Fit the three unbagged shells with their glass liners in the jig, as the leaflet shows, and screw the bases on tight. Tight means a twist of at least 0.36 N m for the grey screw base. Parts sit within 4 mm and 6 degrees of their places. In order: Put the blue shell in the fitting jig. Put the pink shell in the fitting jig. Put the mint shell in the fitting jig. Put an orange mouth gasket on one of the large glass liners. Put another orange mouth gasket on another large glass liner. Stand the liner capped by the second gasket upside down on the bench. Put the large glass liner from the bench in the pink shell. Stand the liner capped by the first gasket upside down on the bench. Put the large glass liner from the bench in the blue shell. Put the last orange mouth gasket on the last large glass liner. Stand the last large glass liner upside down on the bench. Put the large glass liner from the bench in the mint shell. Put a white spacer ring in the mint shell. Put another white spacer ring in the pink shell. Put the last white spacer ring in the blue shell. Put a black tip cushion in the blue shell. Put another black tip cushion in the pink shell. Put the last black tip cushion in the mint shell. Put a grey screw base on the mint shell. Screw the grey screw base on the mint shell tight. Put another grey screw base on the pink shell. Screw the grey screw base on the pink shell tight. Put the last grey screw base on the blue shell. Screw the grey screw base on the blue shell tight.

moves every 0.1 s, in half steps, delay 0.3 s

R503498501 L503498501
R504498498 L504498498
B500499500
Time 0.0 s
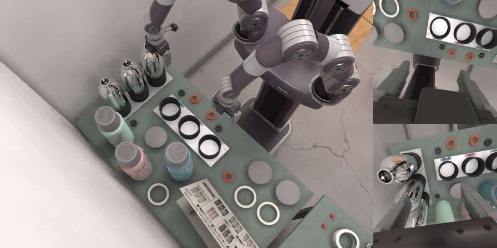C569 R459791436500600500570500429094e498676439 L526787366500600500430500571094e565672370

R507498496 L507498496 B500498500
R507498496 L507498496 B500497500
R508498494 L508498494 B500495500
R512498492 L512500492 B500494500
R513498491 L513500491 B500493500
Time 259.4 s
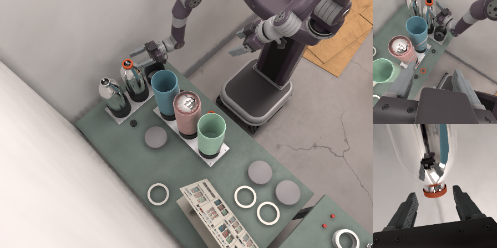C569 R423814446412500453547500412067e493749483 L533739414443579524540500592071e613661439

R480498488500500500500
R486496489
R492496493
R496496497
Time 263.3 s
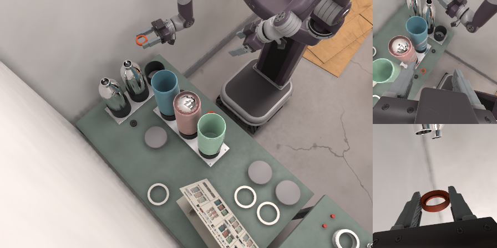C569 R438784453413500451549500413050e496716486 L534739414443579524540500592071e613661439

R556502505501498502500
R556504500501498502500
R556500496
R558506495498496501500
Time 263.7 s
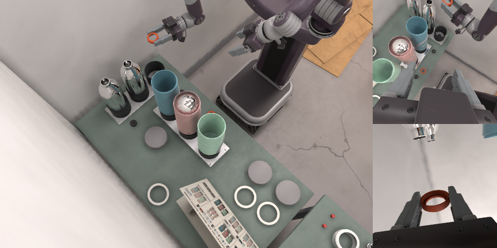C569 R450785456414501450550500414050e497716484 L534739414444579524540500592071e613659439

R560510490
R560510485e523526452
R562512484 Le499502498
R562514482501498502500 L503500501
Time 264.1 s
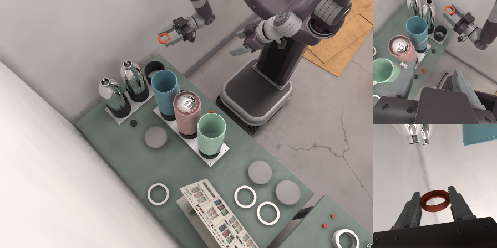C569 R461786455415501448552500415050e501718479 L534739414443579524540500592071e613661439

R562516480e555526454
R553512477498498501500 Le499498498
R538510483e549512473
R524504490 Le495492496
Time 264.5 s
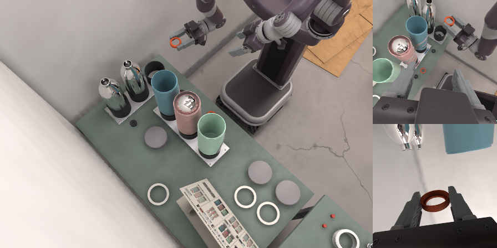C569 R475789451415500447553501415050e508723468 L534739414443579524540500592071e613661439

R513504498
L501498502500500500500
hold
hold
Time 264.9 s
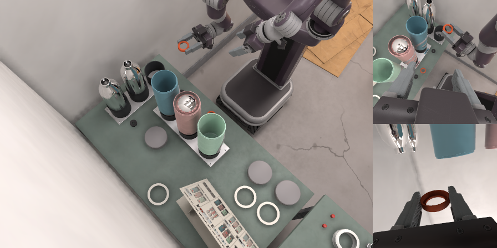C569 R483791448416500446554500416050e518727462 L534739414443579524540500592071e614662440

hold
hold
R491498505e494494514
R476498510 L501498502
R458498515500502500500e467490541
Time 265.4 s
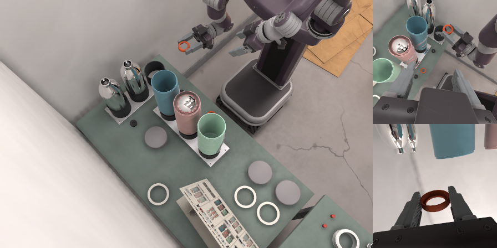C569 R483791448416500446554500416050e519727461 L534739414443579524540500592071e613661439

R442498518 Le495492496
R434502520502504499500e458490555
R430506518 Le495492496
R433510514500504500500
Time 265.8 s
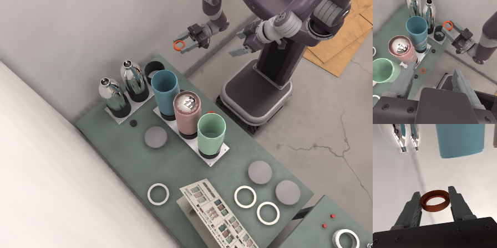C569 R476791450415500447553500415050e515726467 L534739414443579524540500592071e614662440

R434508511
R435514509501502497500
R436514506501502497500
R435514500500504500500
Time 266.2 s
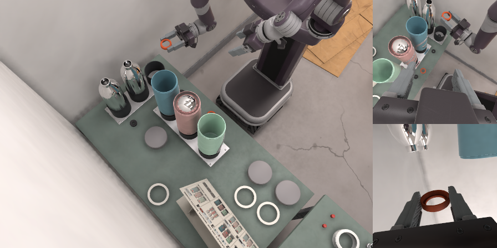C569 R461793453414499449551500414050e506725477 L534739414443579524540500592071e613661439

R437516496
R439520491501502497500
R440524488501504497500
R441528485
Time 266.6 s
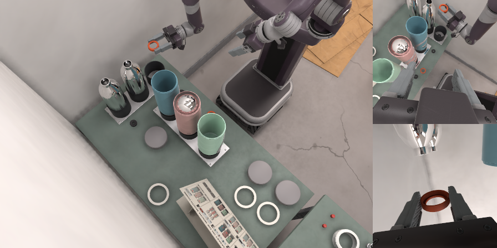C569 R446796453413499451549500413050e499728483 L534739414443579524540500592071e613661439

R442530483
R443530482502502499500
R444526479
R447522475
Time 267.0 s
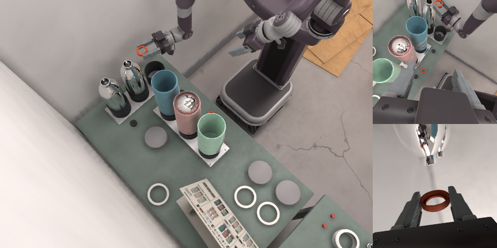C569 R432802450412500452548500412050e496734484 L534739414443579524540500592071e613661439

R451514474
R464508478
R480502483
R493500490
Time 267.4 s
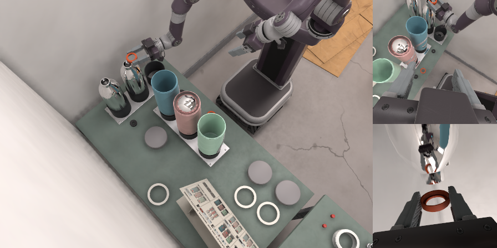C569 R419808445412500453547501412050e494743485 L533739414443579524540500592071e613661439

hold
hold
hold
R502498499
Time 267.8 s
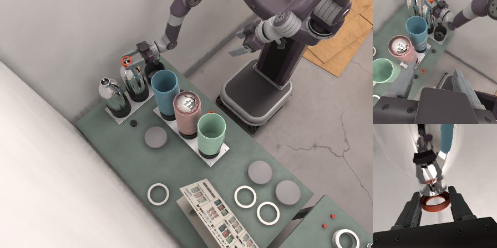C569 R415809442412500453547501412050e494747484 L534739414443579524540500592071e613661439

R502500499
R500504500
R500504500
R500504500
R503502501
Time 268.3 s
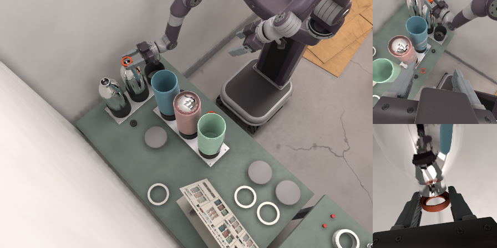C569 R415809442412500453547500412050e494748484 L534739414443579524540500592071e613661439

R503502501
hold
R503502501
R501502502
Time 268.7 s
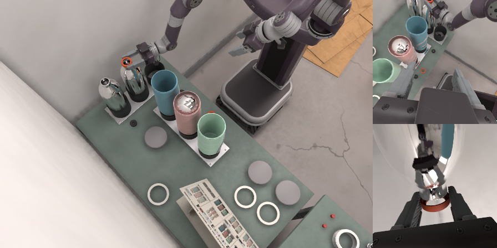C569 R415811442412500453547500412050e494749484 L533739414443579524540500592071e613661439

R501502502
R503502501
R503502501
R503502501
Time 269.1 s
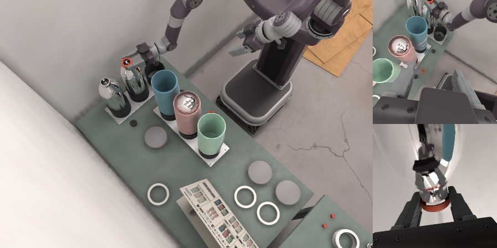C569 R414812442412500453547500412050e494750484 L534739414443579524540500592071e613661439

R503502501
R503502501
R503504501
hold
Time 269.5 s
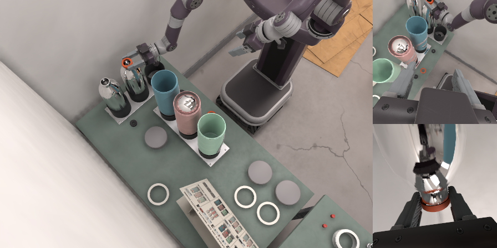C569 R414813442412500453547500412050e494751484 L534739414443579524540500592071e613661439

R501504502
hold
R503502501
R503502501
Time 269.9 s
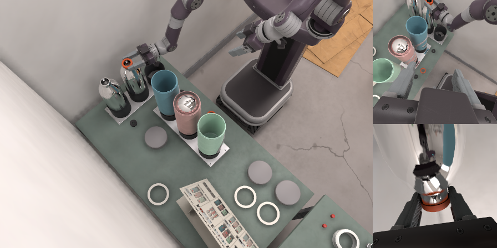C569 R414814442412500453547500412050e495752485 L534739414443579524540500592071e613661439

R503502501
R502502499
R502504499
hold
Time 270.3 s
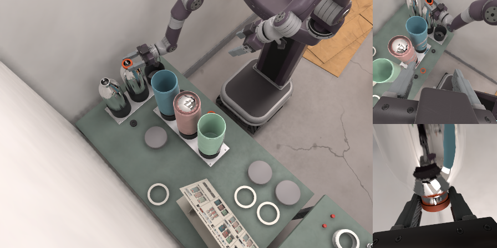C569 R414814442412500453547500412050e495754485 L534739414443579524540500592071e613661439

R501498502
hold
R501498502
hold
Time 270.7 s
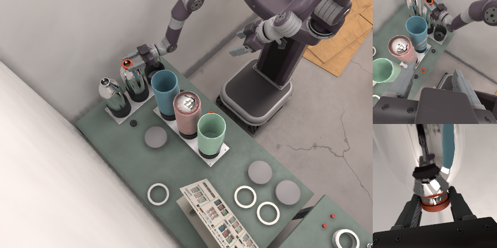C569 R414814442412500453547500412050e495754485 L534739414443579524540500592071e613661439

hold
hold
R503498501
hold
